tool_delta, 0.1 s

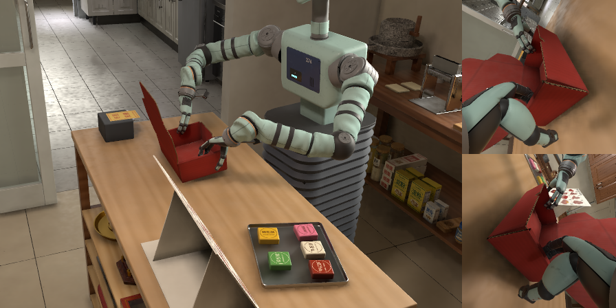R -146 805 1759, -29 95 -11, 11 -9 -99, 52, tips 13 7 104, 18 70 105, 3 73 105. L -27 807 1503, -28 95 -14, 71 11 -70, 50, tips 12 -10 104, 18 -70 105, 4 -74 105. Base. Camera 877, 2 46 89, 100 -5 0

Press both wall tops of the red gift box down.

R508493507501500501485t500500500i499499501m500483497 L507507506499500499485t500500501i500503500m499519497
